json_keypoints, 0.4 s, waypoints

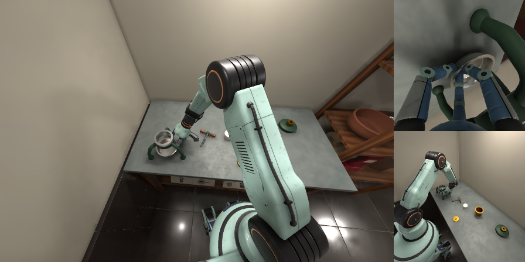R 440 234 28, -16 50 -85, -26 81 53, 3, tips 0 -15 146, 6 3 146, -6 3 146. Base. Camera 43 194 700, 56 -13 -82, -22 -98 0
{"arm": {"points": [459.4, 173.5, 129.7, 443.2, 224.8, 21.8, 437.4, 243.2, 33.9], "thumb": [0.0, -14.6, 145.7], "index": [5.9, 2.8, 145.7], "middle": [-6.1, 3.3, 146.0]}, "base": [0.0, 0.0, 0.000]}

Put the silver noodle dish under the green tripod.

{"arm": {"points": [457.6, 172.3, 129.2, 440.9, 224.8, 22.1, 435.8, 240.9, 32.7], "thumb": [0.0, -10.5, 143.7], "index": [0.0, 0.3, 142.4], "middle": [0.3, 0.3, 142.6]}, "base": [-0.1, 0.1, 0.000]}
